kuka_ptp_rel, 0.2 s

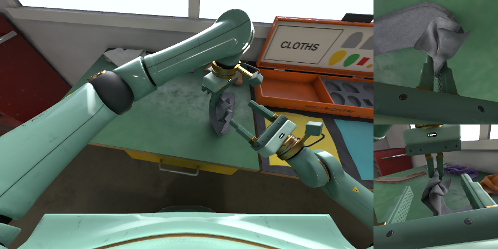R joints -15 54 -9 140 -155 0 -172, 409 -167 964, 73 68 6, 67 -73 12, 79. L joints 86 -9 -69 72 119 -136 -11, 483 -98 933, 0 0 -100, -68 73 0, 7. Torso joints 260. Base. Head 0 57. Camera 169 0 1280, 54 0 -84, 0 -100 0

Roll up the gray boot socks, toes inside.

R: PTP_REL {A1 0.82, A2 -0.30, A3 -0.96, A4 -0.41, A5 -0.16, A6 0.55, A7 -0.13}
L: GRIP(5.3)
